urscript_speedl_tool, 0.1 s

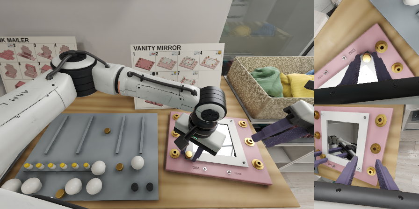R 364 422 229, -40 91 5, 91 41 -12, 50. L 114 469 202, 0 100 0, -79 0 61, 35. Base. Camera 512, 0 73 69, 100 0 0

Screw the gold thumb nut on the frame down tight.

speedl(in_tool([0.000, 0.000, 0.000, 0.00, 0.00, 0.00]), a=5) # right
rq_move(155) # right
speedl(in_tool([0.001, 0.000, -0.005, 0.00, 0.00, -2.03]), a=5) # left
rq_move(186) # left
set_base([0.000, 0.000, 0.00])
